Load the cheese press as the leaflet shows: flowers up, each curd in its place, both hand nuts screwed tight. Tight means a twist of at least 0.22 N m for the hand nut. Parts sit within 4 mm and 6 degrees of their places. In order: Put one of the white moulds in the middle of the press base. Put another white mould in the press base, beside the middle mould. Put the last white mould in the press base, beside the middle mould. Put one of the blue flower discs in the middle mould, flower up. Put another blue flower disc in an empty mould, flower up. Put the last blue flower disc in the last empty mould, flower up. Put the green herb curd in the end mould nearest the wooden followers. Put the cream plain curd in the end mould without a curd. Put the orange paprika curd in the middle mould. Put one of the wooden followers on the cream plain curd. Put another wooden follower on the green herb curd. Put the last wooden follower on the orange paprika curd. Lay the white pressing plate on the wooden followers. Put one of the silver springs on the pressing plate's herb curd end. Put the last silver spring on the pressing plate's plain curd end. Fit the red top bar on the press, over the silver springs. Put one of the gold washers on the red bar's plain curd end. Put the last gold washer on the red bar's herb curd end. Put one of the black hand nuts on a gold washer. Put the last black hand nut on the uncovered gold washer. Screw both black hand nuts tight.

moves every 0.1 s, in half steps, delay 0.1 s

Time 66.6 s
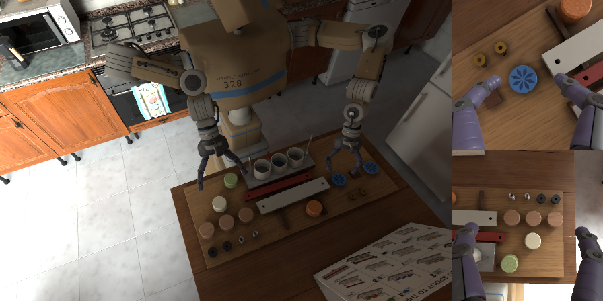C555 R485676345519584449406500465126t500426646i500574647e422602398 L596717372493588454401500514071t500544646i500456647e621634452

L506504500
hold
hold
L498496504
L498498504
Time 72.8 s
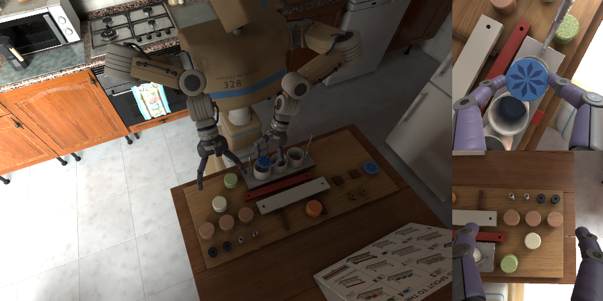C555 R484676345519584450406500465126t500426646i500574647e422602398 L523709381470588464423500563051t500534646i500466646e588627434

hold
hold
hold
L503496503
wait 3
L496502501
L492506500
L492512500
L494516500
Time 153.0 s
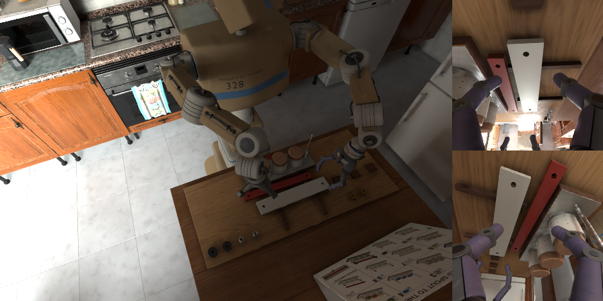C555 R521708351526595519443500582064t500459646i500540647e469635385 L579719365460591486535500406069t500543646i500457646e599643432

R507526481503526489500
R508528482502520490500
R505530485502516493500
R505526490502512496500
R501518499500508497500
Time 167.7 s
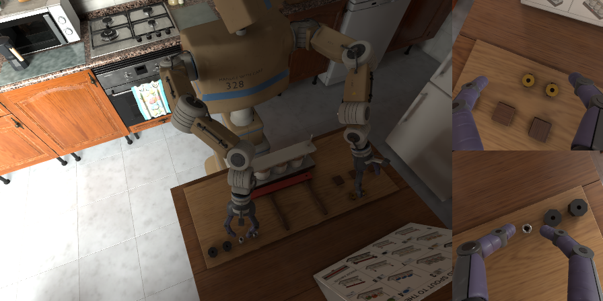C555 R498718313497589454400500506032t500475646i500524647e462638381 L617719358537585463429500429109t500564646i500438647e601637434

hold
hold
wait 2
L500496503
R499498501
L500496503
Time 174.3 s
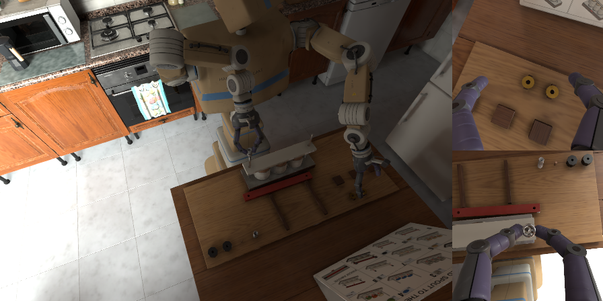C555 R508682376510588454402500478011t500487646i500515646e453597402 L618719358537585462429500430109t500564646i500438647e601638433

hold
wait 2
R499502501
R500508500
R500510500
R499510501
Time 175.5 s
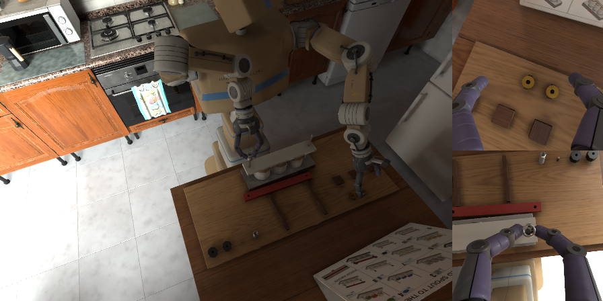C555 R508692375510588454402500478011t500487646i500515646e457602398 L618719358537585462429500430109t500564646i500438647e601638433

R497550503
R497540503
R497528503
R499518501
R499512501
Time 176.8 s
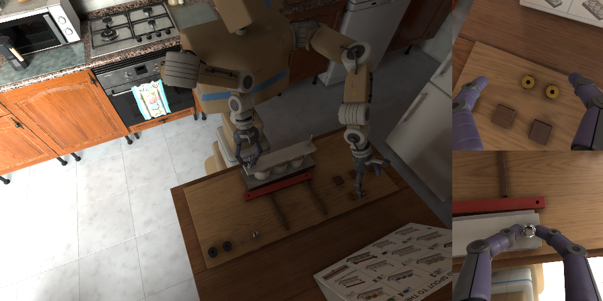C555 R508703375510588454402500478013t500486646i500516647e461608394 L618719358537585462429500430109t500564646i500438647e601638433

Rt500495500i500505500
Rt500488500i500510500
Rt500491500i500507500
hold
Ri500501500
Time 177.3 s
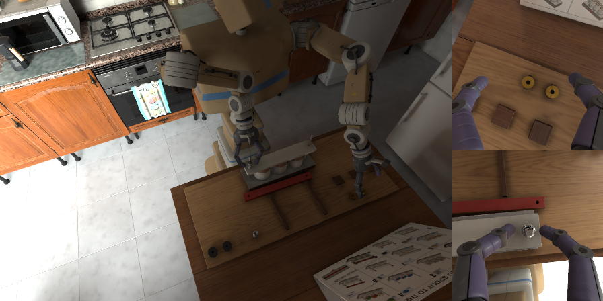C555 R508703375510588454402500478032t500475646i500524647e461608394 L618719358537585462429500430109t500564646i500438647e601638433

hold
R500496503
R500490503
R499480501e493488507
R499470501e487482509
R499466501e484482509
R496468496
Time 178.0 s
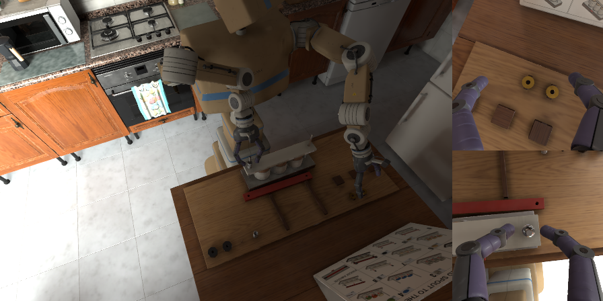C555 R508699375510588454402500478033t500475646i500525647e460606396 L618719358537585462429500430109t500564646i500438647e601638433

R494474487
R495484467497498500500
R495492446494498500500
R494504425492498497500
R496518412489496497500
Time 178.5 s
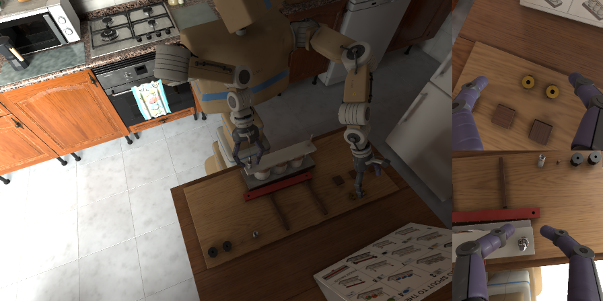C555 R508694368511588453403500477033t500475646i500525647e455605396 L618719358537585462429500430109t500564646i500438647e601638433

R500530406486496496500
R501536408486496496500
R502540409486496496500e499548469
R504544411488494495500e496560466
R506546417488496495500e495570464
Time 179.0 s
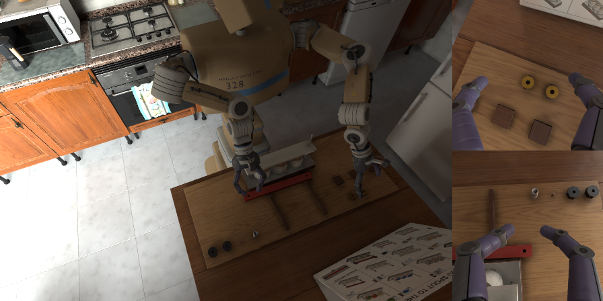C555 R508702343514582445403500475033t500475646i500525647e453615387 L618719358537585462429500430109t500564646i500438647e601638434

R506546422489496497500e495576467
R505542434492496497500e499568474
R503536446495498497500e504554483
R504526459495500497500e506544489
R505520469e506540492
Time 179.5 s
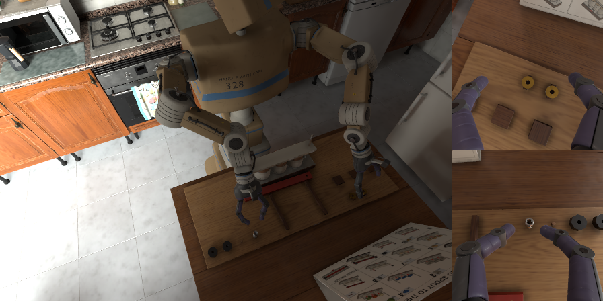C555 R509714323517578440404500472033t500475646i500525647e452631380 L618719357537585462429500430109t500564646i500438647e601638434

R504514480e503532495
R501510489e500522497
Re499514499
hold
hold
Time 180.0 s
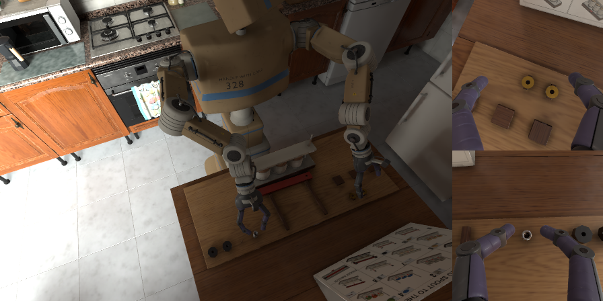C555 R510718318518577439404500472033t500475646i500525647e452638379 L618719358537585462429500430109t500564646i500438647e601638434

hold
R500506503
R498518504
R498532504
R497540503
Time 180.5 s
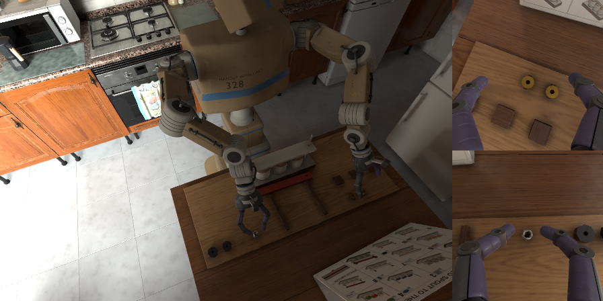C555 R510721318518577439404500472033t500475646i500525647e453640379 L618719358537585462429500430109t500564646i500438647e601638434

R497538503
R498528504499498499500
R498518504
R497510503
R500504503
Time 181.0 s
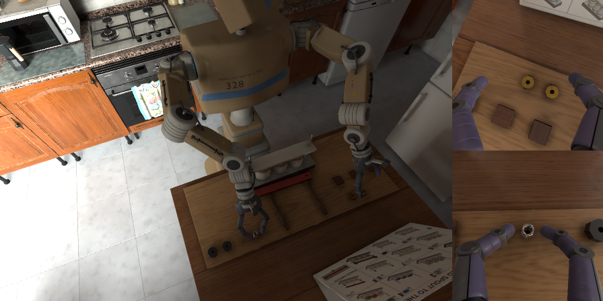C555 R510729318519577439404500471033t500475646i500525647e453645378 L618719358537585462429500430109t500564646i500438647e601638434

hold
R500496503
Rt500506500i500495500
hold
Rt500506500i500495500
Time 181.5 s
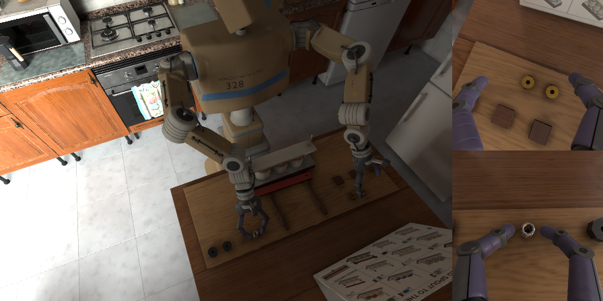C555 R510730318519577439404500471028t500477646i500523647e453645378 L618719358537585462429500430109t500564646i500438647e601638434

Rt500506500i500495500
Rt500506500i500495500
Rt500506500i500495500
Rt500506500i500495500
Rt500503498i500495498
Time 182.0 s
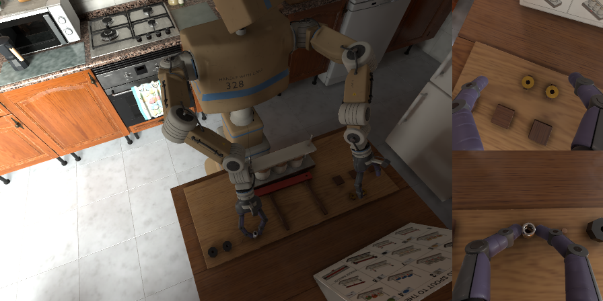C555 R510730318519577439404500471015t500485647i500517647e453645378 L618719358537585462429500430109t500564646i500438647e601638434

Rt500507496i500489495
Rt500510495i500483493
hold
Rt500510496
hold
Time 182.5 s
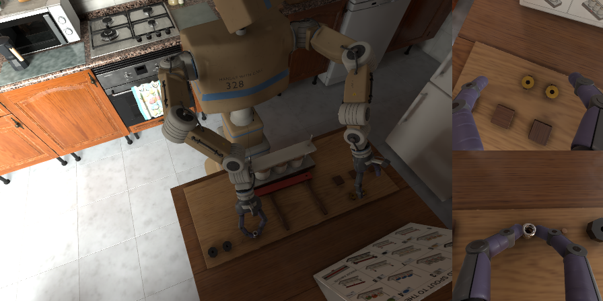C555 R510730318519577439404500471012t500487646i500515646e453645378 L618719358537585462429500430109t500564646i500438647e601638434

hold
R499488501
R499476501
R498460504
R500450506
R503448506499498501500
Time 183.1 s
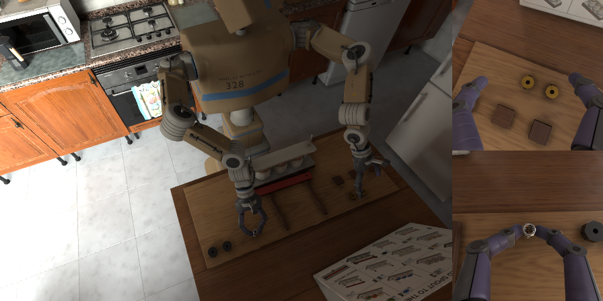C555 R510723318519576438404501471012t500487646i500515646e452641378 L618719358537585462429500430109t500564646i500438647e601638434

R508452509499496501500
R519446521500490500500
R533440534501482501500
R545438551501476501500
R554438564500470500500
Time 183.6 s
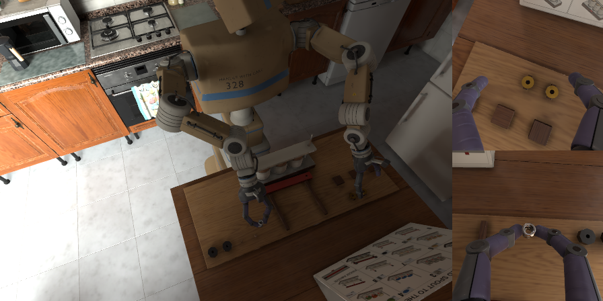C555 R517709325526577441409500459012t500487646i500515646e451631380 L618719358537585462429500430109t500564646i500438647e601638434

R556442568500464500500
R553450568500462500500
R551456569501462499500
R549462569503464500500
R547464568501462499500
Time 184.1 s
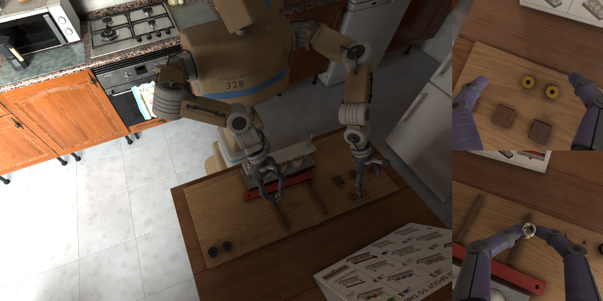C555 R532697343544577453427500432012t500487646i500515646e450623383 L618719358537585462429500430109t500564646i500438647e601638434

R546466569500462500500
R546468572500462500500
R546472572501462499500e514486509
R547474573501462499500
R547474576500462500500
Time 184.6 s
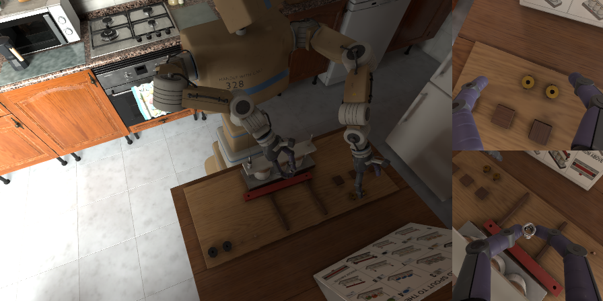C555 R544690360556577469452500413012t500487646i500515646e451619385 L618719358537585462429500430109t500564646i500438647e601638434

R551474581500462500500
R552474585501462499500
R551478584503466500500
R548480583500470500500
R542486577500476500500
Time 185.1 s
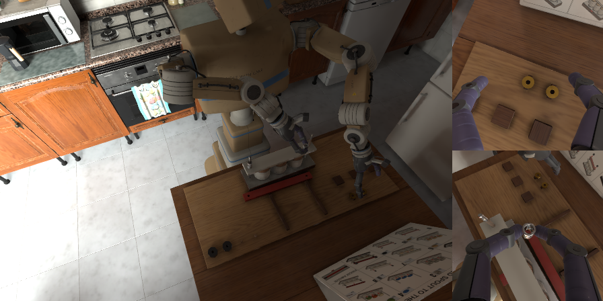C555 R558684382563577489482500402012t500487646i500515646e458616388 L618719358537585462429500430109t500564646i500438647e601638434

R536488567500480500500 L498496504
R527492551501486499500
R520494541501490499500
R511498528501494499500
R508498517500496500500
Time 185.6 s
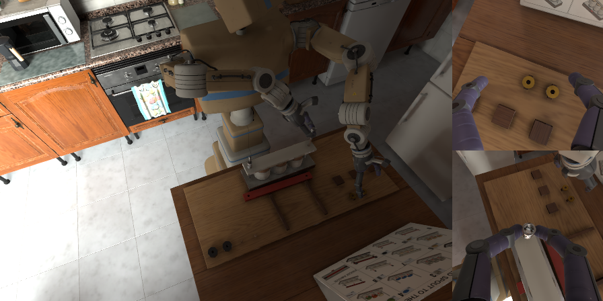C555 R566683396564577498497500400012t500487646i500515646e467615392 L618719358537585462429500430109t500564646i500438647e601638434

R501498510
hold
hold
hold
hold
R499502501
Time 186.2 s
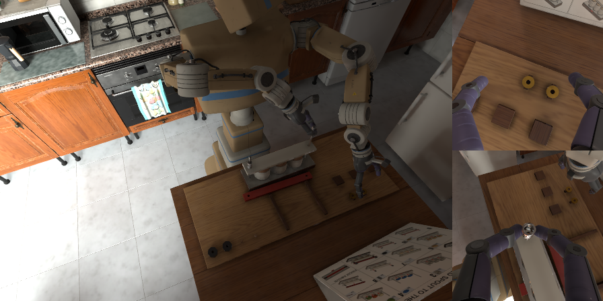C555 R567683398564577499498500400012t500487646i500515646e468615393 L618719358537585462429500430109t500564646i500438647e601638434

R497508500
R497510500
R496510501
R497512503
R497518503
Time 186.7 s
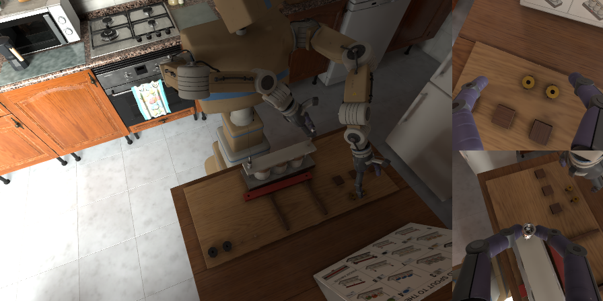C555 R567686397564577499498500400012t500487646i500515646e468617392 L618719358537585462429500430109t500564646i500438647e601638434

R497532503
R497544503
R497550503
R497546500
R497536500
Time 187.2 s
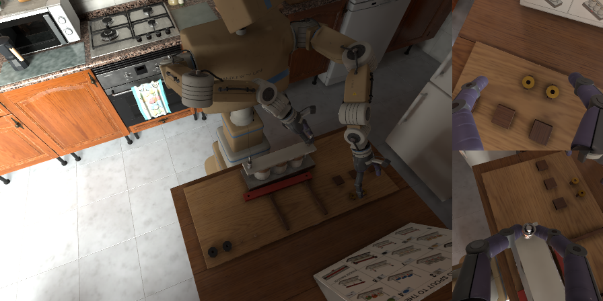C555 R567698397564577499498500400012t500487646i500515646e470624389 L618719358537585462429500430109t500564646i500438647e601638434

R497528503
R497518503
R497512503
hold
hold
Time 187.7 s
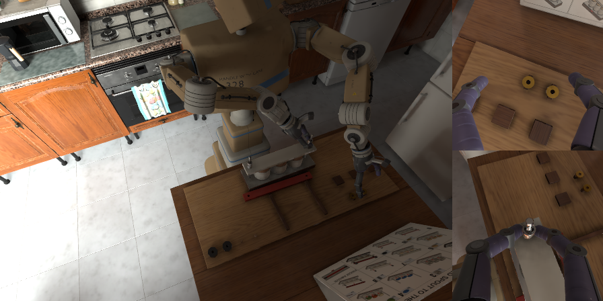C555 R567703397564577499498500400012t500487646i500515646e471627389 L618719358537585462429500430109t500564646i500438647e601638434

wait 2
Rt500507497i500488495
Rt500502499i500496498
Rt500499500i500501500
Rt500497500i500503500
Rt500495500i500505500
Rt500489500i500510500
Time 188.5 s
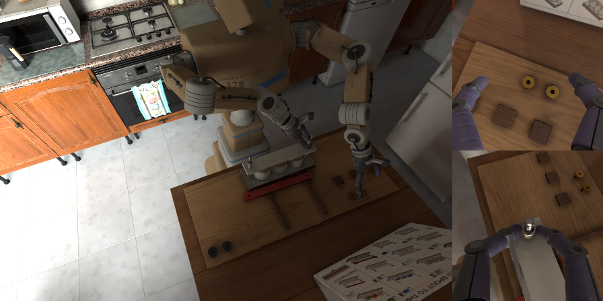C555 R567703397564577499498500400017t500484646i500517646e471627389 L618719358537585462429500430109t500564646i500438647e601638434

Rt500492500i500507500
Ri500504500
hold
R497488503
R497476503
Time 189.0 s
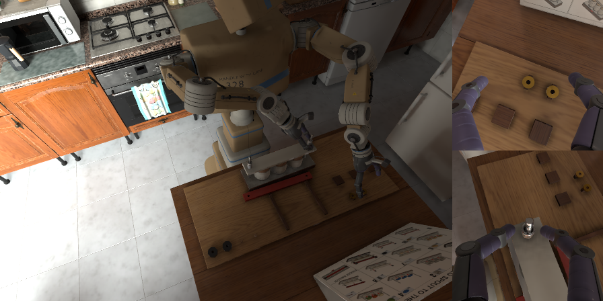C555 R567703397564577499498500400033t500475646i500525646e471627389 L618719358537585462429500430109t500564646i500438647e601638434

R496458501500502500500
R494440500500504500500
R486426494500508503500
R473420484500514506500
R453430472501520507500
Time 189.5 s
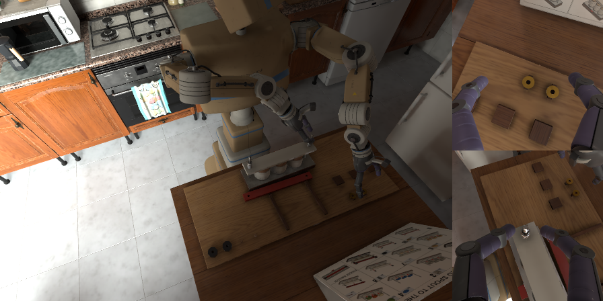C555 R564687395562578495492500400033t500475646i500525646e467617392 L618719358537585462429500430109t500564646i500438647e601638434

R438442461502526509500t500499500
R430462455501530510500
R427476455502534511500i500501500e465468509
R434490459504536513500
R441496464505536514500t500499500
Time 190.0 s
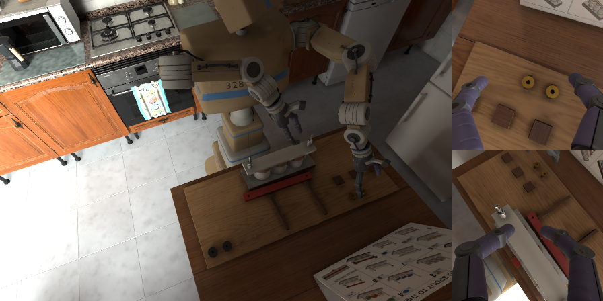C555 R548678385554583482468501405034t500474646i500525646e458609393 L618719358537585462429500430109t500564646i500438647e601638434

R451502469505534512500
R455504471505536512500i500501500
R458506474505536512500
R462506478507536510500t500499500i500501500
R466506480508536509500
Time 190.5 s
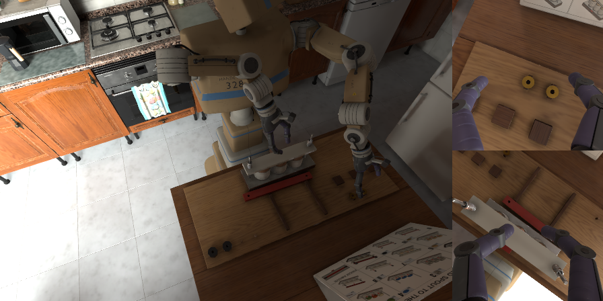C555 R536680376537589472439501421036t500473646i500526646e456605395 L618719358537585462429500430109t500564646i500438647e601638434

R467508481508534509500i500501500
R469508480509536510500
R470510481509536510500t500499500i500501500
R473510484509534508500
R473512484508536506500t500499500i500501500
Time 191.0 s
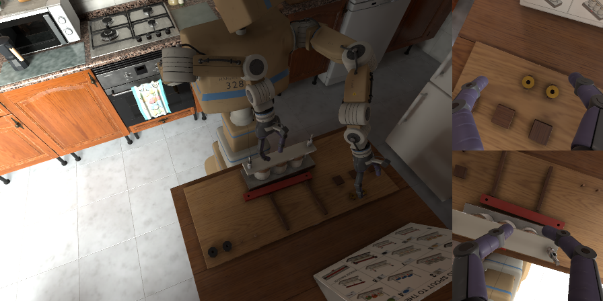C555 R528683370520593471417500445038t500472646i500527646e460606396 L618719358537585462429500430109t500564646i500438647e601638434

R473512484510536505500
R474512486511534506500t500499500i500501500e520506504
R474512486511534506500e520506504
R477512486510534505500e518508502
R485508492507522502500e513508502
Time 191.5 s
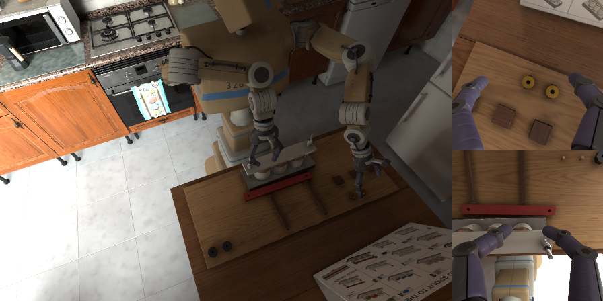C555 R521687366507597476403500474040t500471646i500528646e464607396 L618719358537585462429500430109t500564646i500438647e601638434

hold
hold
hold
R490504498503514500500i500501500
R482512489508528500500t500499500
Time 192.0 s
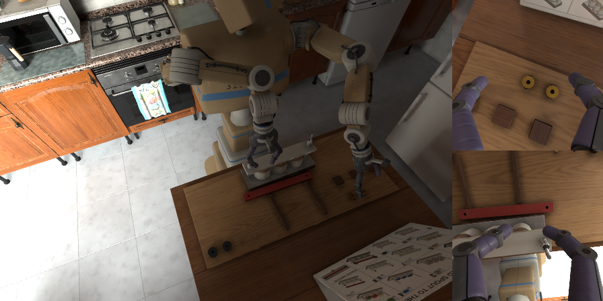C555 R519688365504598478401500484041t500471646i500528646e465608396 L618719358537585462429500430109t500564646i500438647e601638434

R480516486511536501500
R478516487513536499500t500499500i500501500e513514494
R478516490513534499500e512512495
R479516489511534498500t500499500i500501500
R481518490511536498500i500501500
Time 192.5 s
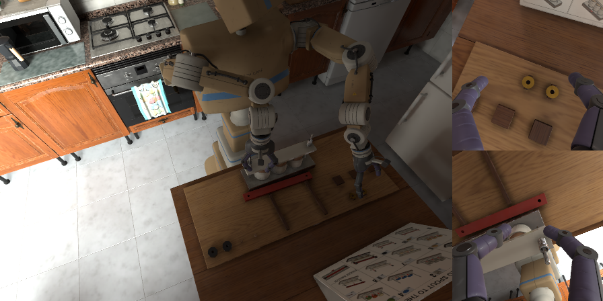C555 R514692362499599488401500513043t500470646i500529646e466611395 L618719358537585462429500430109t500564646i500438647e601638434

R481518490511536498500
R481520490511536498500
R481520490510534496500
R481520493510534493500
R483520493510536493500e489518485
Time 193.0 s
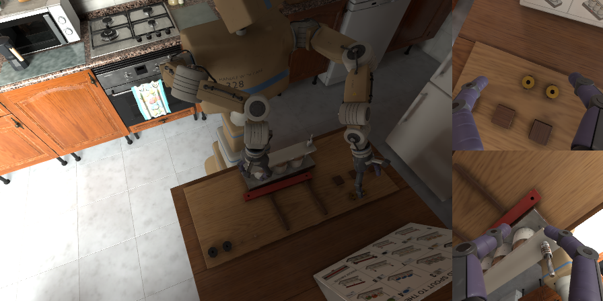C555 R510699358500600500412500547044t500469646i500530646e464618389 L618719358537585462429500430109t500564646i500438647e601638434

R485524495510536493500
R485524495509534492500
R485526495509534492500
R488524495509534492500
R489526497508534491500
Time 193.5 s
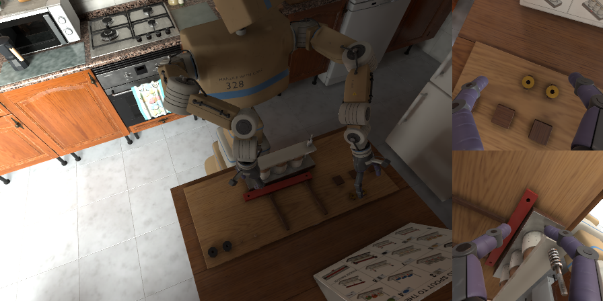C555 R507706356508599508432500573044t500469646i500530646e457624384 L618719358537585462429500430109t500564646i500438647e601638434

R489528499508534491500
R489530499506534489500
R492530500505532490500
R493528501503528492500
R496524501503524492500
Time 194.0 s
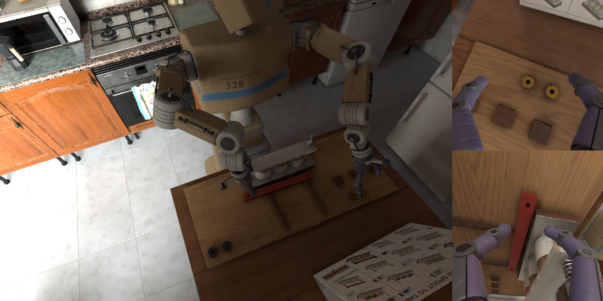C555 R505713355518598509454500589044t500469646i500530646e449631380 L618719358537585462429500430109t500564646i500438647e601638434

R497520503502520493500
R497514503502514496500
R498510504502510496500
R498508504500506497500
hold
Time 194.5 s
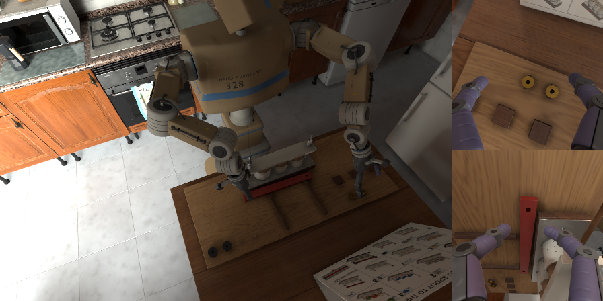C555 R504718355524597508468500595044t500469646i500530646e442637378 L618719358537585462429500430109t500564646i500438647e601638434

R500500503500502500500
R500498503
hold
hold
R500504503
R500514503
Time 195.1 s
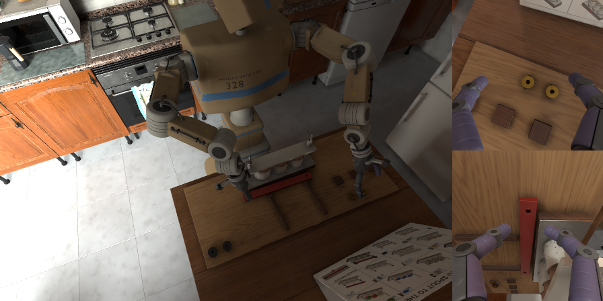C555 R505719355524597508469500595044t500469646i500530646e442637378 L618719358537585462429500430109t500564646i500438647e601638434

R500530503
R498540504
R498544504
R500540503
R498532504
